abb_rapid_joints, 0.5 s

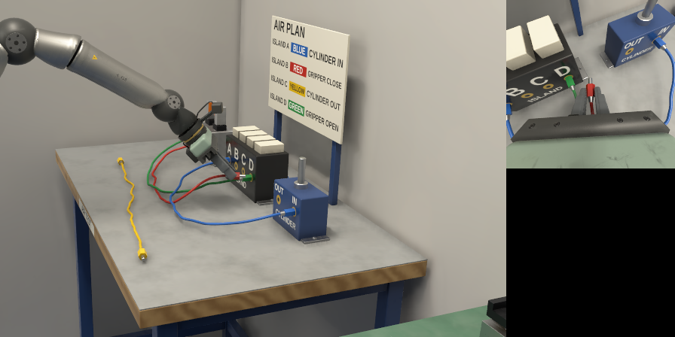R joints -1 47 -6 75 -25 19 40, 810 -85 89, 64 -24 -73, -35 -93 -1, 15. Torso joints 482. Camera 215 -1572 626, 38 87 -31, 92 -39 3
MoveAbsJ [-0.7,46.6,-6.1,74.7,-24.8,19.5,39.6], vmax, fine, tool0;
g_MoveTo 14.6;
Set_torso [482.2];

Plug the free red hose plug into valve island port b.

MoveAbsJ [-0.5,42.2,2.9,84.2,-26.4,12.3,30.4], vmax, fine, tool0;
g_MoveTo 0.0;
